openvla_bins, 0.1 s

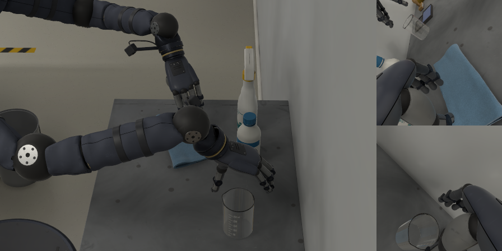R 111 124 1342, 3 76 65, 99 -12 10, 93, tips 15 -7 124, 21 101 126, 4 101 125, -13 102 122, -28 99 105. L -13 -43 1664, 20 77 60, -23 -56 80, 49, tips 15 -15 125, 21 -79 126, 4 -79 126, -12 -79 122, -27 -82 109. Camera 1108, -3 -76 -65

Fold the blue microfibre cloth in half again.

128 128 128 128 128 128 248 128 128 128 128 128 128 128 128 128 128 128 128 128 128 128 125 126 131 125 122 130 127 128 134 129 128 129 129 128 130 129 128 128 128 128 128 128
